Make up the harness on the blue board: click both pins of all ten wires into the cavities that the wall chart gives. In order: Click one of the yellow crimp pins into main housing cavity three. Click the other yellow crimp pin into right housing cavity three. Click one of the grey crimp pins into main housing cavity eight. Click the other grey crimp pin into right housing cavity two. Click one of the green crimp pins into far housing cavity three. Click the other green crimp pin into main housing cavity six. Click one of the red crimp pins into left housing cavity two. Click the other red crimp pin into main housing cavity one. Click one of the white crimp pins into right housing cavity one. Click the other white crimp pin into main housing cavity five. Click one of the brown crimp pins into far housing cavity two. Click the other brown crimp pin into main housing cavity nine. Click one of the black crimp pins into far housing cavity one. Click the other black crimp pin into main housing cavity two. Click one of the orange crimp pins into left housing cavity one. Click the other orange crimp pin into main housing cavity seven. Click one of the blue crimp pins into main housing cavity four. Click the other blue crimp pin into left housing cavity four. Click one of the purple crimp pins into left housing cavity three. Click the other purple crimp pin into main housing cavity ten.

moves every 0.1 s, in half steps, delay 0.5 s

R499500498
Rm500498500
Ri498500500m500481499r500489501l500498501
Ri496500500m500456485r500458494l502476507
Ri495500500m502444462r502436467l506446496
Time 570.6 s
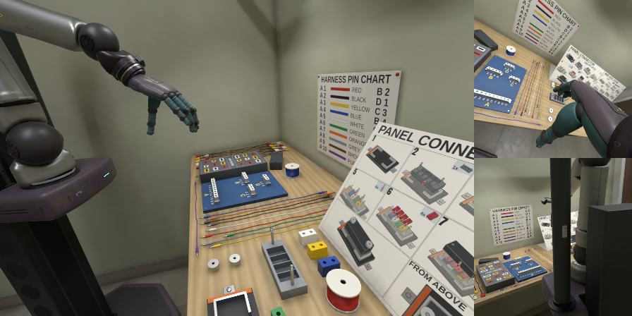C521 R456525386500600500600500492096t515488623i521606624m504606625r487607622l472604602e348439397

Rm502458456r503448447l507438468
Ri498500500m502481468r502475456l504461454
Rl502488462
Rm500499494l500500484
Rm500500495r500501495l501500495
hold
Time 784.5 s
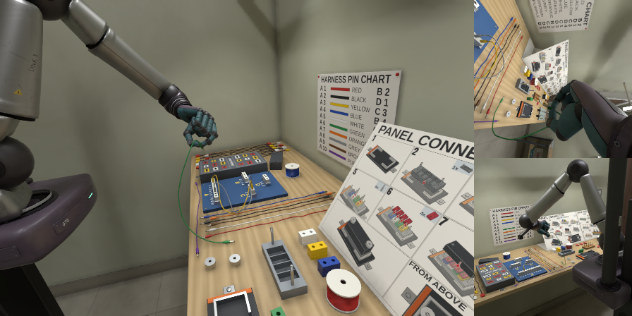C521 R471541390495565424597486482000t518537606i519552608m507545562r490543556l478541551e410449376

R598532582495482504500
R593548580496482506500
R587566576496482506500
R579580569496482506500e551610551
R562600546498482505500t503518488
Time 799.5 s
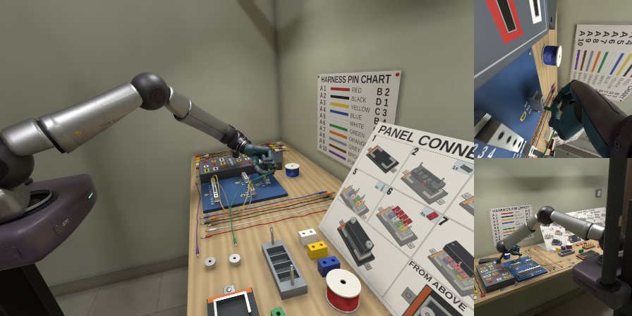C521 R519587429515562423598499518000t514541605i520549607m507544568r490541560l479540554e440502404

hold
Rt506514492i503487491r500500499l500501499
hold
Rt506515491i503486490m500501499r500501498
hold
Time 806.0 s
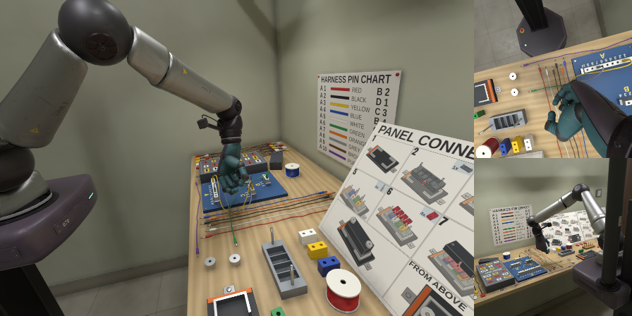C521 R494573382545565438435571527005t518532606i518562608m506543574r490541566l479539560e446476349

R487528473512470539500
R488530475512470539500
R489530477512472539500
R490532478514472538500
R490532478516472539500
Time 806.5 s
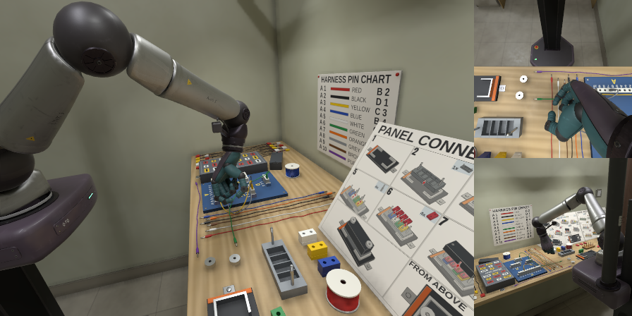C521 R491578376538579452414549512005t518532606i518562608m506543574r490541566l479539560e449481341

R490534478516474539500
R489538477515476537500
R488542475515478533500e516558483
R491532480511486523500
hold
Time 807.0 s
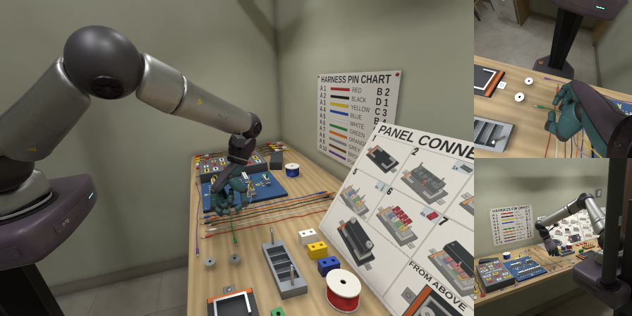C521 R488584372524590464403525497005t518532606i518562608m506543574r490541566l479539560e452489336

hold
hold
hold
R502514486
R504530476499498498500
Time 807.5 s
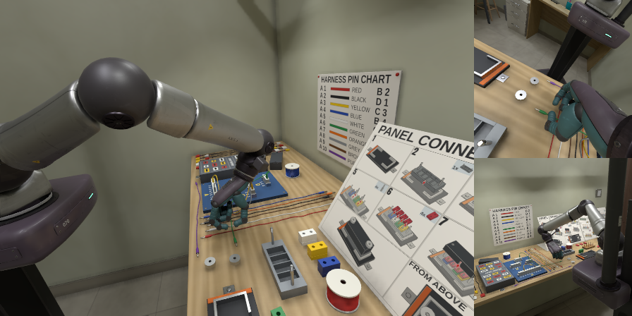C521 R486592368505597478402501482005t518532606i518562608m506543574r490541566l479539560e456500333

R504540476
R501538488
R498530496500500500500
R499522498
R499516498
R499514498
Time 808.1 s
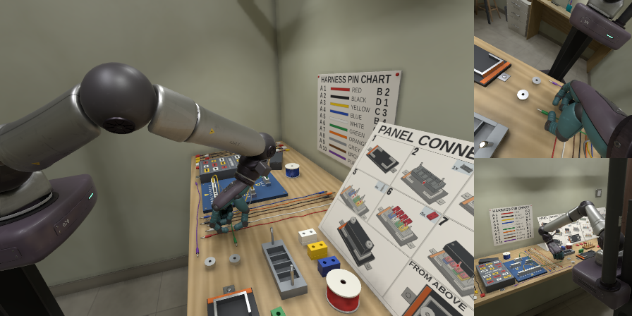C521 R486595366504597478402500481005t518532606i518562608m506543574r490541566l479539560e456502332

R498508501
hold
Rt499504501i500496501
hold
R497508499
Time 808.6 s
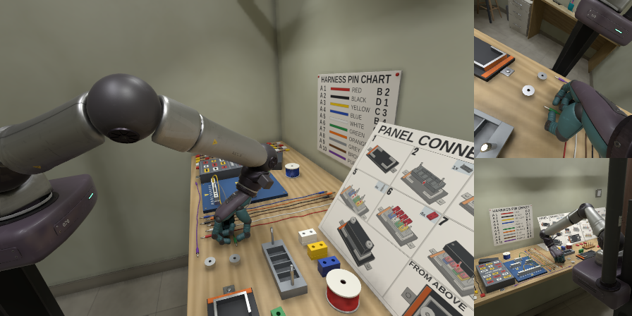C521 R486601364504597478402500481005t518533606i518562608m506543574r490541566l479539560e457506332

Ri501496501
Ri501495500
Rt500497501
Ri500496501
Rt500501499i500498499
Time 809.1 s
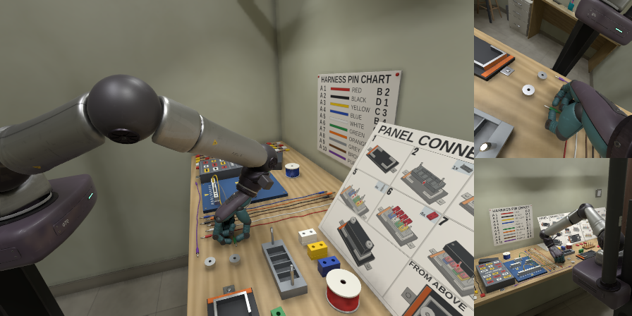C521 R486601364504597478402500481001t518535606i518559607m506543574r490541566l479539560e457506333

Rt500503499m500500498r500500499l500500499
Rt500504499i500499499r500500498l500500498
Rm500500497r500500497
hold
hold
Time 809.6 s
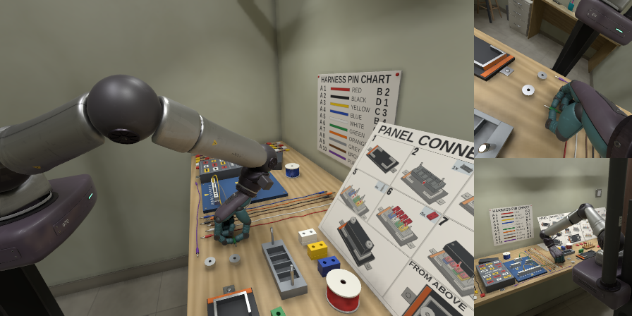C521 R486601364504597478402500481000t518535605i519554607m506543574r490541566l479539560e457506333

Rt500503500i500497500m500500498r500500499l500501499
R497502499t500504499r500500499l500501498
R497496499t500505499i500496499r500500498
R497488499t501506498i501495498m500500499
R497480499
R497470499t501507497i502493497m500501498r500501499l500500499
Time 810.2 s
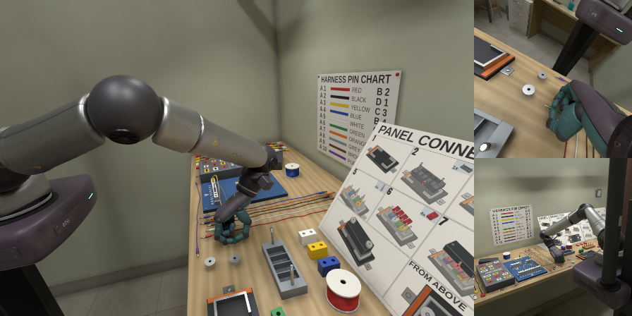C521 R486602364504597478402500481000t518537604i519554606m506543571r490541563l479539558e457506333

R498464501t501508496i502492496m500500498r500501498l500500498
R500468500m500500497r500500497l500501498
Rm500500497r499500497l501501498
R497490499i498493496m500500497l500501498
R497496499m500501497r500501498l500501498
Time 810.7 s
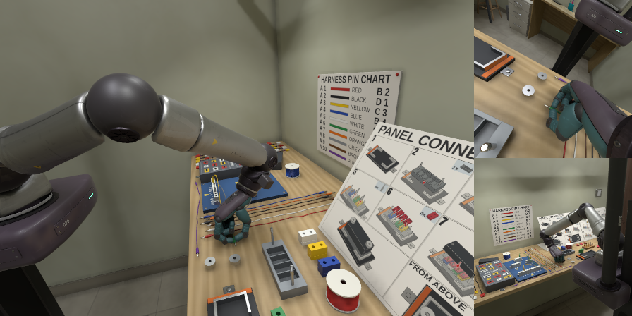C521 R486601364504597478402500481000t518537605i519554607m506543569r490541561l479540556e457505332

hold
hold
Rr500501499l500500499
hold
hold
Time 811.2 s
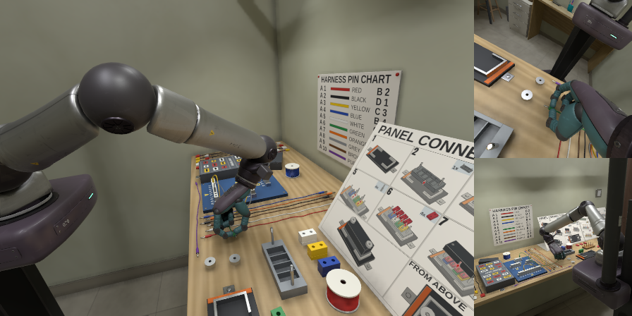C521 R486595364504597478402500481000t518537606i522553607m506544566r490541558l479541553e456501332

R498500501
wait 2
R497478504497510493500e495486494
R496458506492518484500e487466491
R495444509488528475500e480450490
R494446510486532471500
R495448509486536471500
R495450509488536470500
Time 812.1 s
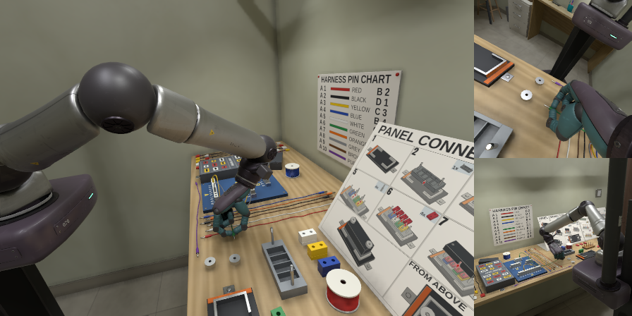C521 R486595365504597478402500481000t518537606i519553608m506545563r490543556l478542551e456501332

R497452508488538470500
R497452508487538468500
R495454509488538470500
R494454510488538470500
R493456514488538470500
